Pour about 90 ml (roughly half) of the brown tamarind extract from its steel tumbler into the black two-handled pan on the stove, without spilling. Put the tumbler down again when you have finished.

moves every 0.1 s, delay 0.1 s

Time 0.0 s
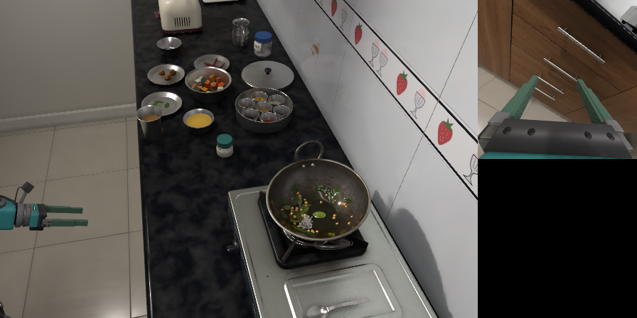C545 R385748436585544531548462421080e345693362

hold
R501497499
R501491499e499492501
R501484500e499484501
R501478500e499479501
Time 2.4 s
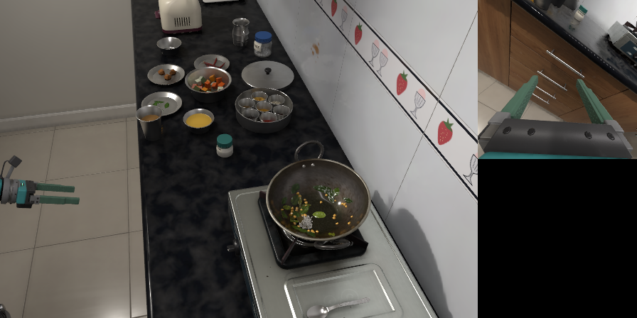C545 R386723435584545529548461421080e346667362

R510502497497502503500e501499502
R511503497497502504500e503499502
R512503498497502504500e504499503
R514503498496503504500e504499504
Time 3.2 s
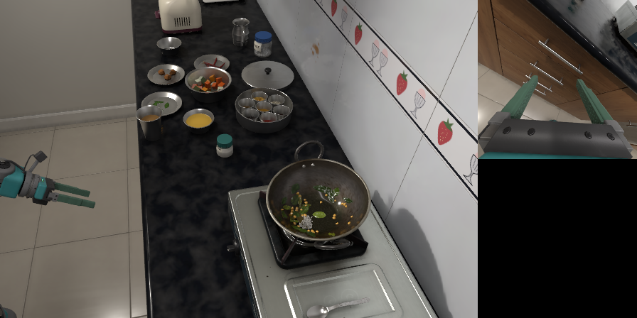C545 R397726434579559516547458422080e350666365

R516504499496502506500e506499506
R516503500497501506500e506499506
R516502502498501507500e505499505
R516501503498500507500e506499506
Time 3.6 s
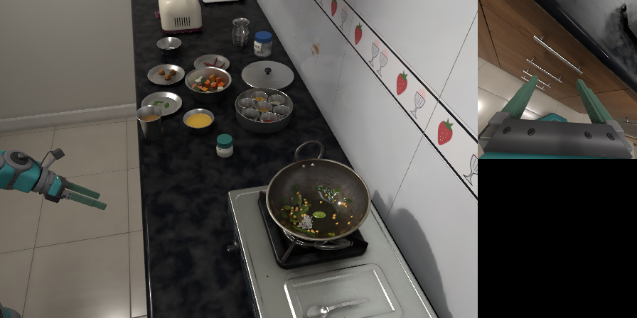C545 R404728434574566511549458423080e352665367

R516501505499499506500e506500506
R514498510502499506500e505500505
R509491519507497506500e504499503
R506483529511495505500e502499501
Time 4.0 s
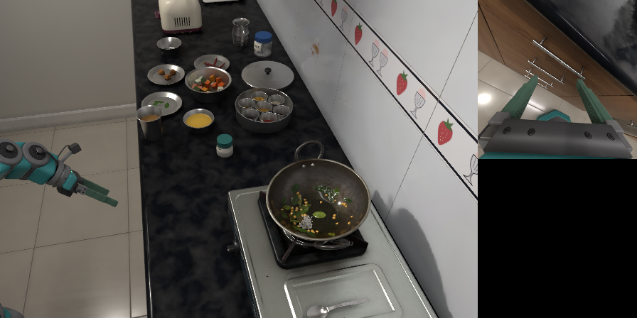C545 R410727439566574514554466423080e355665370

R504477534513493504500e500499501
R504475535514493503500e500499501
R505472534514493501500e500500501
R505470532514493499500e499501501
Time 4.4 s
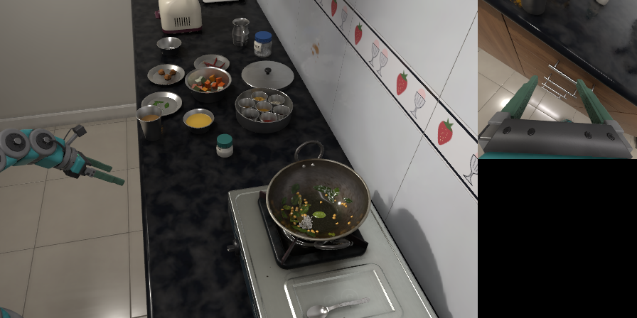C545 R411718453561573531562482424080e356664371

R505470530513493498500e499502502
R505470528512493498500e499502503
R505472526511494498500e499503503
R504472524511494496500e499503503
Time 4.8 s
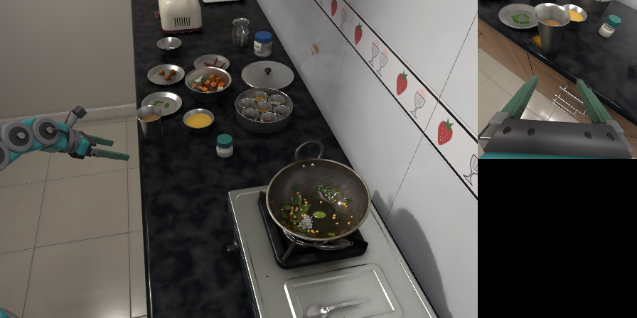C545 R414705466558565549569493428080e356665373

R503474521510494496500e499503503
R503477517508495497500e499503503
R503480514507496497500e499503503
R503483512506497497500e499503503
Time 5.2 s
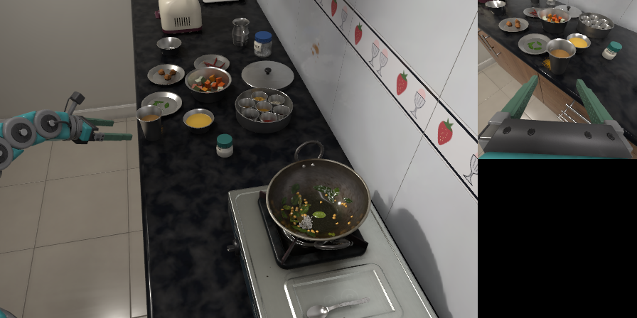C545 R415694475557555561574498432080e357666375

R502486509505497497500e499502502
R501489507504498498500e499502501
R501491504503498498500e499502501
Re499501500
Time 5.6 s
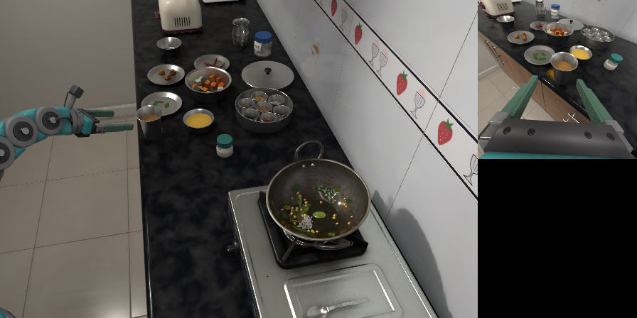C545 R415689479557550566576500435080e357666376

R500497500
hold
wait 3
R500499498
R501499497
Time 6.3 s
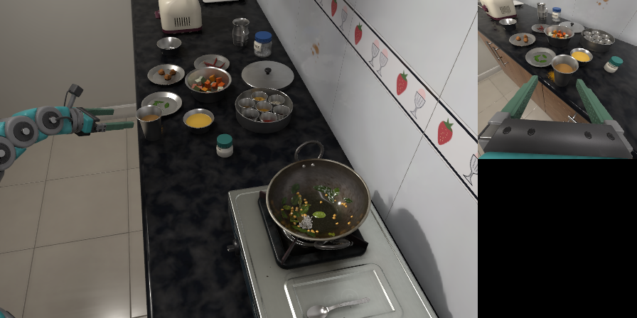C545 R415688479557549567576500435080e357666376

hold
hold
R504503499
R509509499
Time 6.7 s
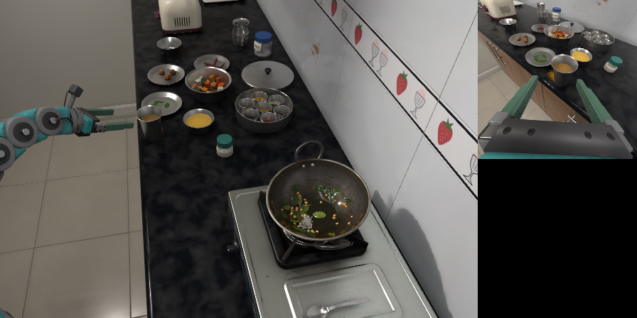C545 R416688479556549567576500436080e357666375

R517517503
R523522509
R526524517501501500500
R526523523
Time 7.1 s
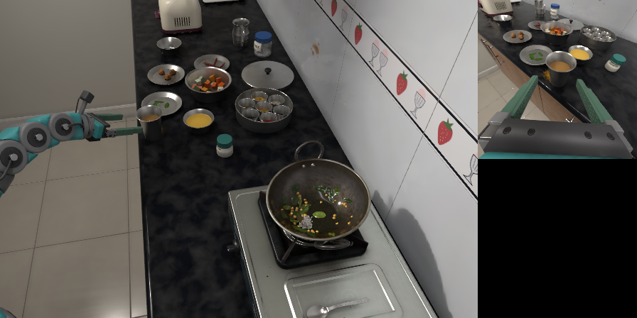C545 R422695481556549567576500435080e360668378

R524519524
R520515520
R516512516
R512510513
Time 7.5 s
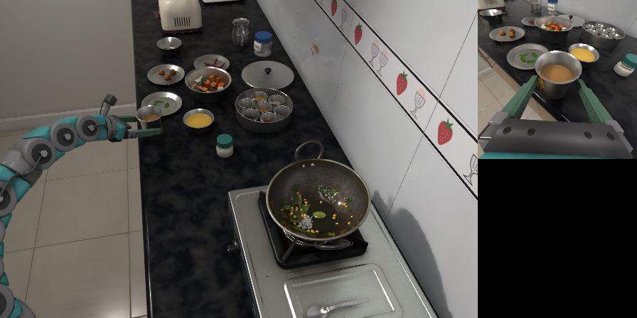C545 R433705492557549566576500435080e370674391

R508506508
R506503505
hold
R501500500
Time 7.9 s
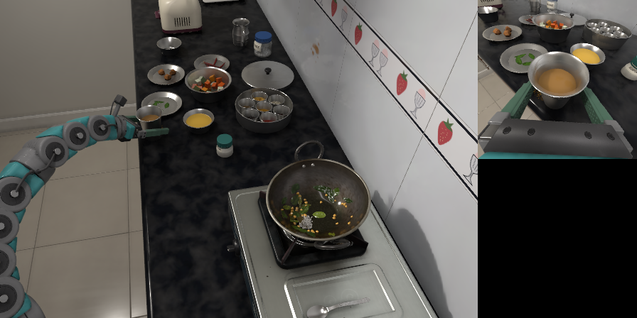C545 R437708496557548566576500435080e372675393

R500499499500500500460
R500499499500500500460
R500499499500500500460
hold
R500499499500500500460
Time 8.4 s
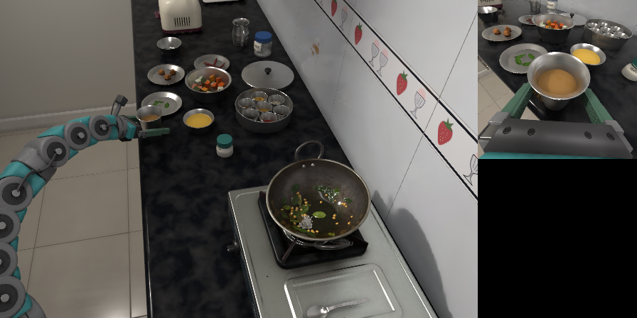C545 R437708496557548566576500435077e372675393

R500499499500500500460
R501499499500500500460
R501499499501500500490
R500499499501500500490
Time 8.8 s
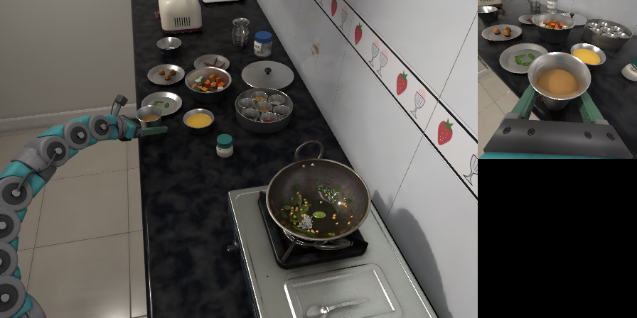C545 R437708496557548566576500435061e372675394

R500499499500500500490
hold
hold
hold
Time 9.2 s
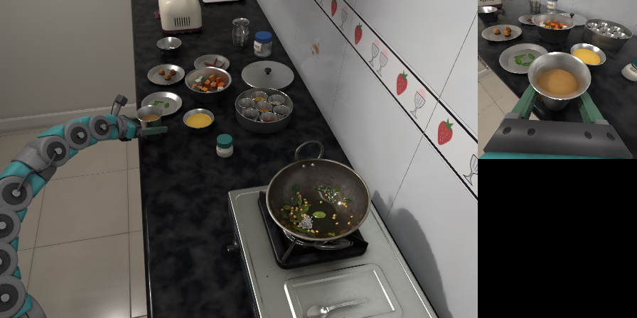C545 R437708496557548566576500435061e372675394

hold
R501493498
R502485497
R505474493
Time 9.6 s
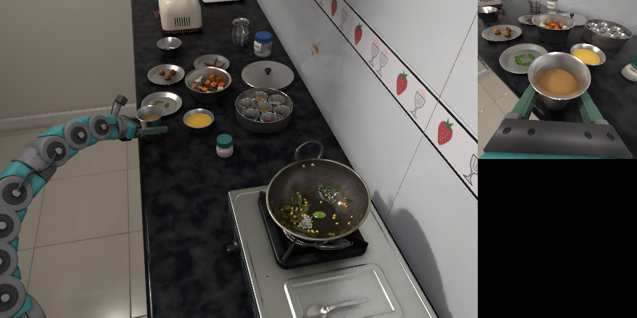C545 R437707496557548566576500435061e373674393

R509466488500502500500
R515460481500504500500
R522461476501505500500
R526462472501505500500
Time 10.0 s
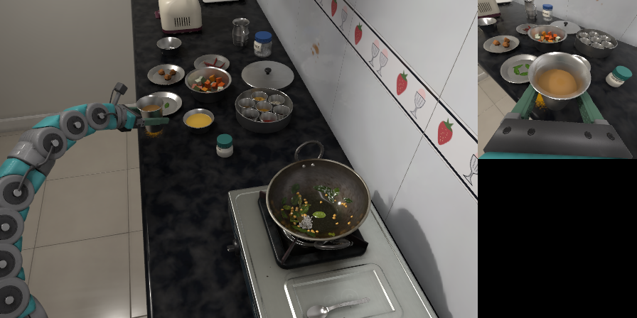C545 R442692490560549564573500432061e378667389

R529467469500506500500
R530471467500506500500
R531472466500507500500
R532474465500507500500
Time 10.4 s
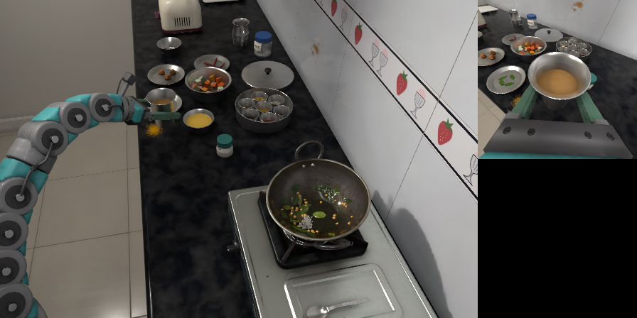C545 R455679477565549559567500426061e385661382

R533476465500507499500
R534479464500507499500
R534480463501507500500
R535481463501507500500
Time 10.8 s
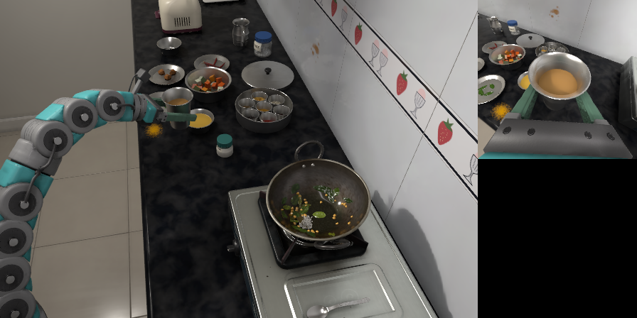C545 R467670464570548553560500420061e390658378

R535482464502507500500
R536483464504506500500
R535484464504506500500
R536485464505507500500
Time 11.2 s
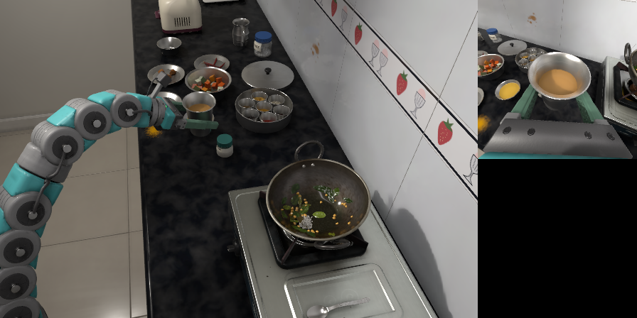C545 R483663448574547547552503415061e397655371

R536486465506507500500
R537488465507506500500e515499486
R537490465507506499500
R538492465507506499500
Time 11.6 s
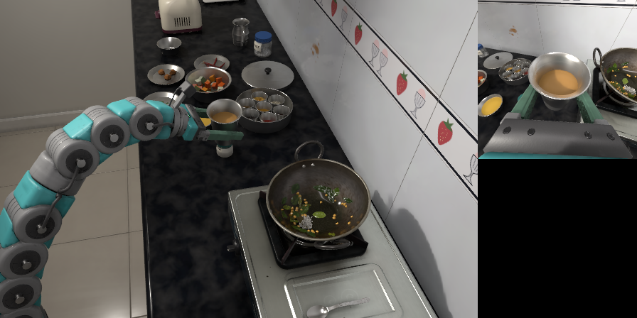C545 R499657433578544544544511411061e405653364

R538492466508505500500
R539493467508505499500
R540496467508505499500
R540500468507505499500
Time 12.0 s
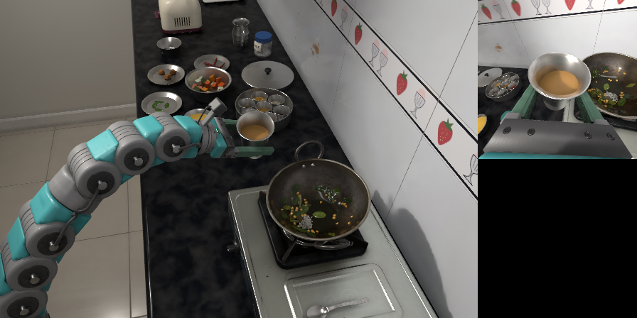C545 R519654417582538542536522409061e417653355

R540502470507504499500
R537504475505503499500
R532505479503502499500
R522504486502501499500
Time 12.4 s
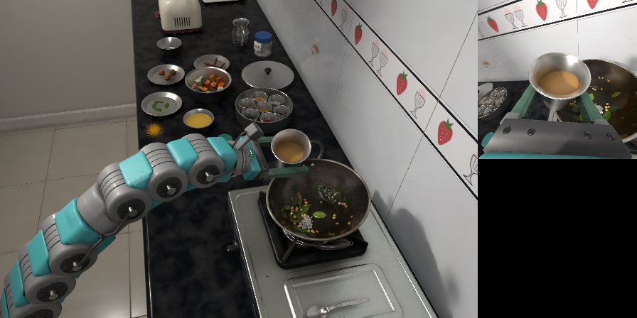C545 R535655406584534541532530410061e426655351

R513503491501501499500
R506501497
hold
R499499499
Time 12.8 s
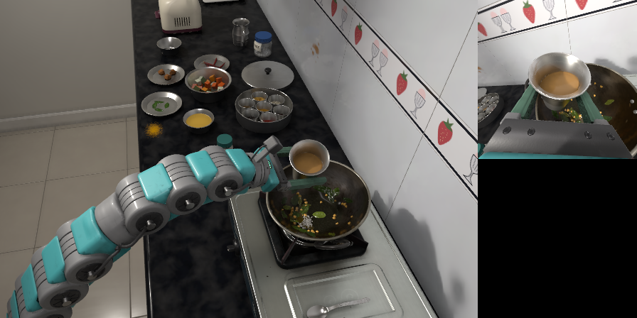C545 R542657402585533540531531410061e431657349

hold
hold
hold
R499499500
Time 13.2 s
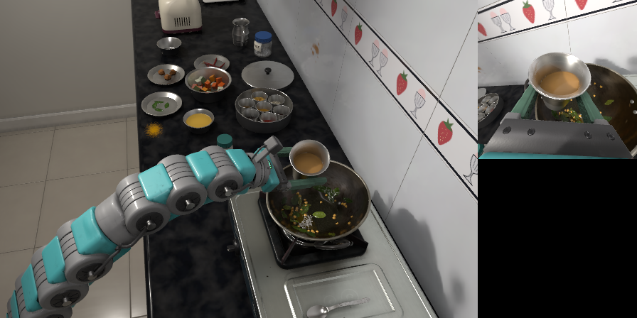C545 R542657402585533540531531410061e431657349

R498498500
hold
hold
hold
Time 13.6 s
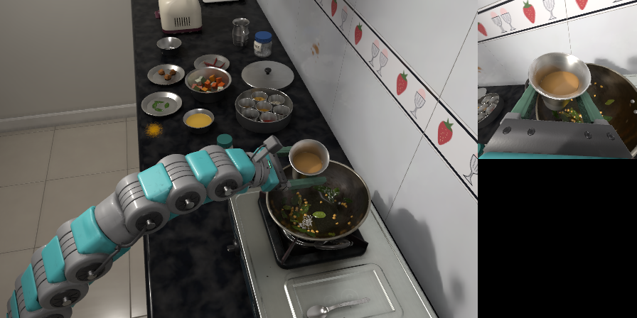C545 R542657402585533540531531410061e431657349

hold
hold
hold
hold
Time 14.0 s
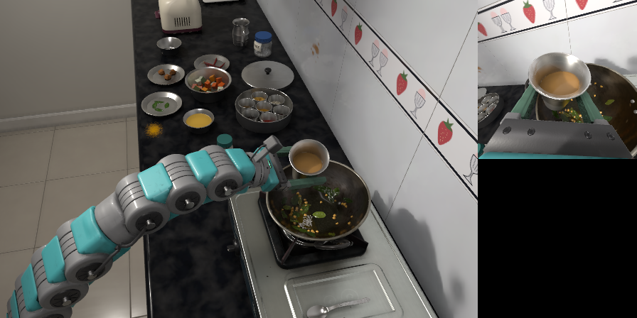C545 R542657402585533540531531410061e431657349

hold
hold
hold
hold
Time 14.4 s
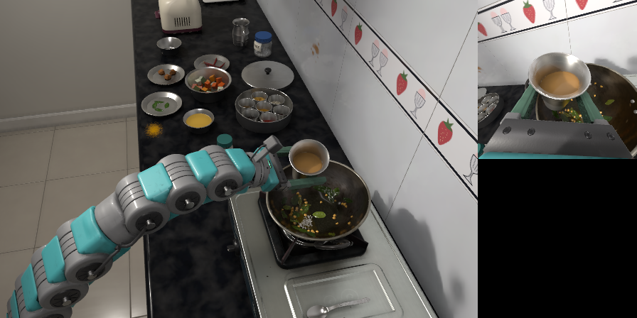C545 R542657402585533540531531410061e431657349

hold
hold
hold
hold
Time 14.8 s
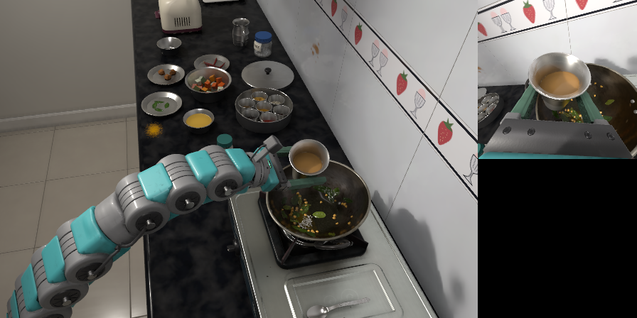C545 R542657402585533540531531410061e431657349

hold
hold
R498499502505499502500
R497498504511499504500
